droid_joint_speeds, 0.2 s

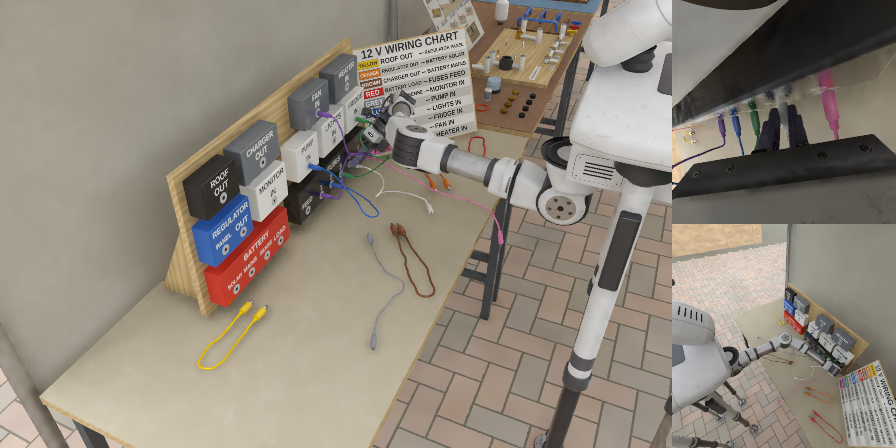R joints -2 95 104 72 118 95 116, 865 -242 67, 48 44 -76, 0 -87 -50, 12. Torso joints 650. Base. Camera 145 1166 1051, 39 -69 -61, -88 -46 -4

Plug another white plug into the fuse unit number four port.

[0.00, 0.00, 0.00, 0.01, 0.00, 0.00, -0.01, 1.00, 0.000, 0.000, 0.000, 0.00]
